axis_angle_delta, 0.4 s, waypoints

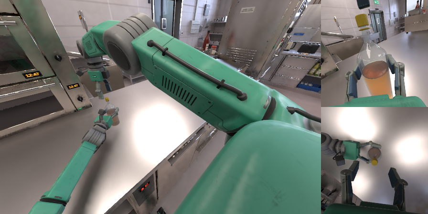R 693 -182 1113, 0 0 -100, 69 -72 0, 74. L 702 -187 990, 72 -70 0, -70 -72 0, 56. Base. Camera 110 -60 1410, 59 -54 -61, -67 -74 0

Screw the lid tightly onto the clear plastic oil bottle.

right position: -2.0 -2.2 4.0; rotation: 0.25 0.42 -0.87 0.4; gripper: 9.2
left position: -0.1 0.0 0.0; rotation: 0.09 0.27 0.96 0.5; gripper: 4.7
base: 0.0 0.0 0.0
